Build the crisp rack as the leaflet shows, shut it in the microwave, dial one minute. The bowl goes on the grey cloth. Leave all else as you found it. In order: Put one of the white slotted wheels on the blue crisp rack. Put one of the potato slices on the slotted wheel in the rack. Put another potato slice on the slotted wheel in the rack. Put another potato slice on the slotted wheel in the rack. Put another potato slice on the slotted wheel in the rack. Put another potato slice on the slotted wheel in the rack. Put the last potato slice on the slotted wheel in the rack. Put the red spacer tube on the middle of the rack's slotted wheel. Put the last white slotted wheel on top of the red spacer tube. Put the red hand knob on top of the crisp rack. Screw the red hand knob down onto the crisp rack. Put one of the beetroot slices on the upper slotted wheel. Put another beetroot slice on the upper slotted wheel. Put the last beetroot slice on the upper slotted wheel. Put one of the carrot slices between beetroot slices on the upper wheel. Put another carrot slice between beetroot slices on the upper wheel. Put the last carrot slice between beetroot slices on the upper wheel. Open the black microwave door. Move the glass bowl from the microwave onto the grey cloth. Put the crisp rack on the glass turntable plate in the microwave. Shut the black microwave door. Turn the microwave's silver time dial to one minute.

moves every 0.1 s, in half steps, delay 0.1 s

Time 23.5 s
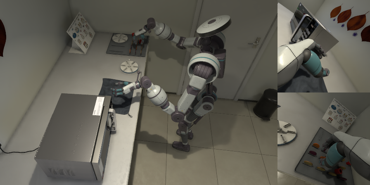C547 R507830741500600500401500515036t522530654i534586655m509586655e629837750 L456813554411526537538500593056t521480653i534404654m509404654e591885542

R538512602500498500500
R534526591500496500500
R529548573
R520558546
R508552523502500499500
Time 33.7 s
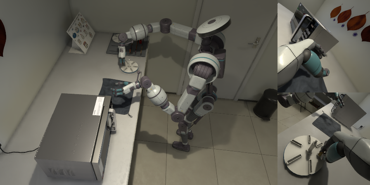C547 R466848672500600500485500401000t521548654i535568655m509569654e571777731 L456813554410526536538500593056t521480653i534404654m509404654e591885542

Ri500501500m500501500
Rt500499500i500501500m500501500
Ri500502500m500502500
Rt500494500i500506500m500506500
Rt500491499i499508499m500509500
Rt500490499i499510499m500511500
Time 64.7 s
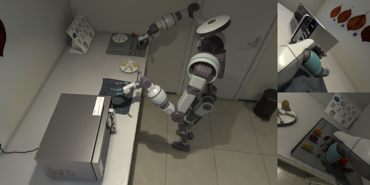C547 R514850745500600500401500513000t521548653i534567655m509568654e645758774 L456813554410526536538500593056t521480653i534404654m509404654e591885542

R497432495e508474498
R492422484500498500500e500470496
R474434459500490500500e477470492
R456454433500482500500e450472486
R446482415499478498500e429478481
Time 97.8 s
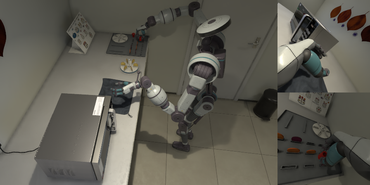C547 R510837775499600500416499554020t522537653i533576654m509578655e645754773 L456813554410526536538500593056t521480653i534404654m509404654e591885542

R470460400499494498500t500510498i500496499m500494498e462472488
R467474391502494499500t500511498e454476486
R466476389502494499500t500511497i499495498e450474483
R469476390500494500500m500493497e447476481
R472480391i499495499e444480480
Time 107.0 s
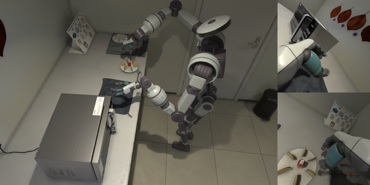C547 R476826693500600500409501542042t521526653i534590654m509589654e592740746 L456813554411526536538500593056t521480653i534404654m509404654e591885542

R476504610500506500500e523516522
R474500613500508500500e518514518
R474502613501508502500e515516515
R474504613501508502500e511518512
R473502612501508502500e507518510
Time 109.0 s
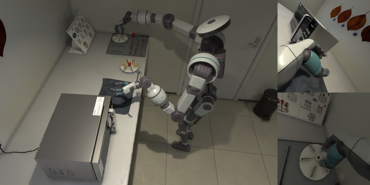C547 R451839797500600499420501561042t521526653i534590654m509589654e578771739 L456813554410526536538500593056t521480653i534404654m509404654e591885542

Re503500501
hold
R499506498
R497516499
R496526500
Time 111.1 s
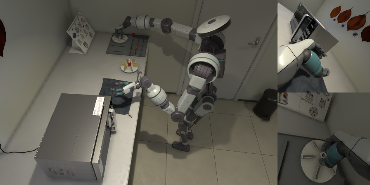C547 R451851797500600500420500561031t522532653i534584654m509583654e575779735 L456813554410526536538500593056t521480653i534404654m509404654e591885542

Ri500496500m500496500
Ri500496500m500496500
Ri500496500m500496500
Ri500496500m500501500
Ri500495500
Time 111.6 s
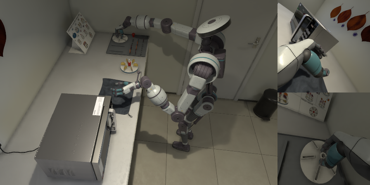C547 R451851797500600500420500561028t521530653i534578654m509578654e575779735 L456813554410526536538500593056t521480653i534404654m509404654e591885542

Rt500505500i500499500m500499500
Rt501511498i499497499m500495499
Rt501516497i499496498m500492498
Rt501512497m500495498
Rt501513497i499493498m500493498
hold
R500496500
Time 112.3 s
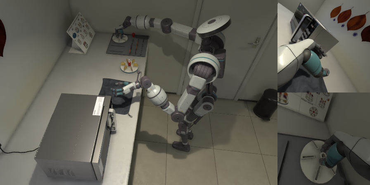C547 R451851797500600500420500561024t521532653i534577654m509577654e575779735 L456813554410526536538500593056t521480653i534404654m509404654e591885542

R500480500m499494498
R499460498
R502432490m499493497
R507418474500498500500e536432538
R515428447500494500500t501515497i499492498
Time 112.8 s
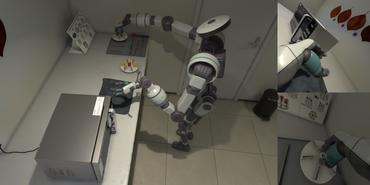C547 R451839795500600500420500560024t521532653i534577655m509577654e579770740 L456813554411526536538500593056t521480653i534404654m509404654e591885542

R522454418500488500500t502517496i499491497m500492497
R526480400499486498500
R526484396497486499500e551454536
R525486392497488499500e541456526
R525484392497488499500e533462519
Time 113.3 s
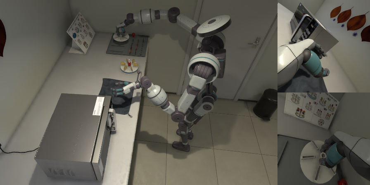C547 R457831771499600501414499552023t522532653i534576654m509576654e593756751 L456813554410526536538500593056t521480653i534404654m509404654e591885542

R525488389497488499500e526472516
R526482391497486499500e522472511
R528486390499486498500e517476507
R527488393499488498500e511480503
R525488394497488499500e507480501
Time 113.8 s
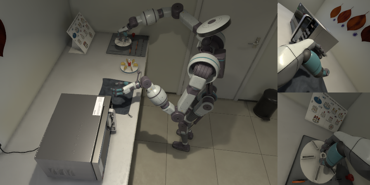C547 R463828746499600501410499543023t522532653i534576654m509576654e598750754 L456813554410526536538500593056t521480653i534404654m509404654e591885542

R525488392497486499500e504478498
R525486392499486498500e499480494
R524486390499488498500e493482490
R524488390497488499500e492482489
R526496391499486498500e486486487
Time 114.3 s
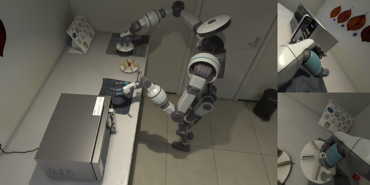C547 R470825715499600500405499531023t522532653i535576654m509576654e599744753 L456813554410526536538500593056t521480653i534404654m509404654e591885542

R525494392499486498500e483486484
R524494390499488498500e479486482
R525496392499488498500e479488482
R525496394499488498500e478488480
R525500397499488498500e474488476
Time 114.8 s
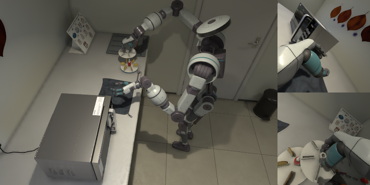C547 R477824687500600500402500520023t522532653i535576654m509576654e594740748 L456813554410526536538500593056t521480653i534404654m509404654e591885542

R522502405500488500500e474492476
R518502427500490500500e478494480
R512500451497494499500e486496487
R508502476
hold
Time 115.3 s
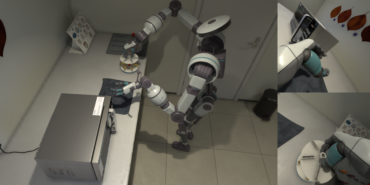C547 R481824670500600500401500513023t522532653i535576654m509576654e589739743 L456813554410526536538500593056t521480653i534404654m509404654e591885542

R501500502500500500500
hold
R500500500
R500504500
R498508501
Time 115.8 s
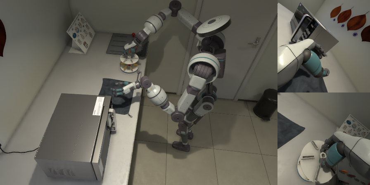C547 R481825670500600500401500513023t522532653i535576654m509576654e589739743 L456813554410526536538500593056t521480653i534404654m509404654e591885542

R498512501500502500500
R498512501
R501512502
R501510502
R500510500
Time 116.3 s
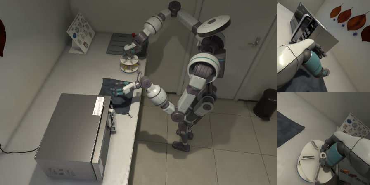C547 R481828671500600500401500514023t522532653i535576654m509576654e588741744 L456813554411526536538500593056t521480653i534404654m509404654e591885542

R500510500
R500512500
R500512500
R500512500
R500510500
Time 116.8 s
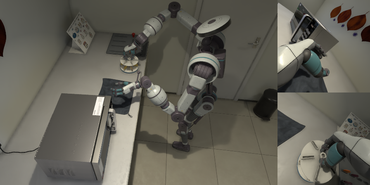C547 R481831671500600500401500514023t522532653i535576654m509576654e588743744 L456813554411526536538500593056t521480653i534404654m509404654e591885542

R500510500
R500512500e496500497
R501512502
R500510500
R502510499
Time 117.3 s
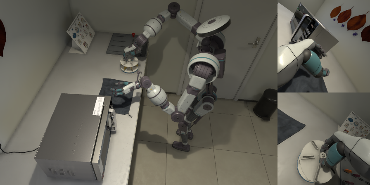C547 R481834671500600500401500514023t522532653i535576654m509576654e587744743 L456813554410526536538500593056t521480653i534404654m509404654e591885542

R502512499
R500510500
R500506500
R500502500
hold
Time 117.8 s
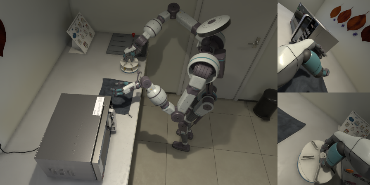C547 R481836671500600500401500514023t522532653i535576654m509576654e587745744 L456813554410526536538500593056t521480653i534404654m509404654e591885542

hold
Rt502515497i498493498m499493498
Rt501506499i499497499m500497499
Rt500499500i500501500m501500500
Rm500501500
Rt500499500i500501500m500501500
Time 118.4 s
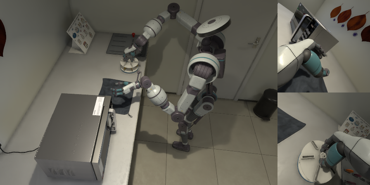C547 R481836671500600500401500514026t522530653i535578655m509577655e587745744 L456813554411526536538500593056t521480653i534404654m509404654e591885542

Rm500501500
Rt500498500i500502500m500503500
Rt500494500i500508500m500508500
Ri500510500m500510500
Rt500498500i499507500m500507500
hold
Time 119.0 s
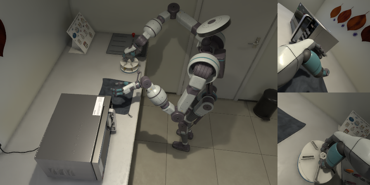C547 R481836671500600500401500514039t522526653i535586655m509586655e587745744 L456813554411526536538500593056t521480653i534404654m509404654e591885542

hold
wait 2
Rt499500500
R500484500m500499500
R500464500
R499432503e515460499
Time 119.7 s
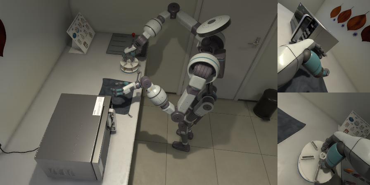C547 R481833671500600500401500514040t521527653i534587655m509587655e587744744 L456813554411526536538500593056t521480653i534404654m509404654e591885542

R500412509t500501500e521450500
R503420539500504500500t500502500m500501500e535460515
R507458578499506498500e546486532
R507482607500508500500e556500543
R507494616500508500500e557510544
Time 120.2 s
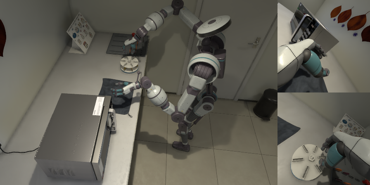C547 R482817684500600500402500518038t521529653i534587655m509588655e597736749 L456813554410526537538500593056t521480653i534404654m509404654e591885542

R510504617500508500500e556514543
R509504615500506500500e555514539
R507504612500506500500e552514534
R508508613500508500500e545518530
R507508616500510500500e544516527
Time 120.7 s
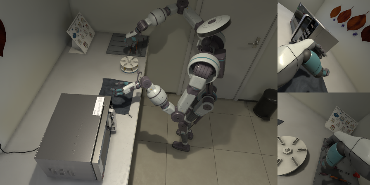C547 R484818714500600500403500524038t521529653i534587655m509588655e611740759 L456813554410526536538500593056t521480653i534404654m509404654e591885542

R507514616502510499500e540518524
R505510613500508500500e536516522
R508512613500508500500e533516519
R509514615500508500500e533520519
R508506613501508502500e531514515
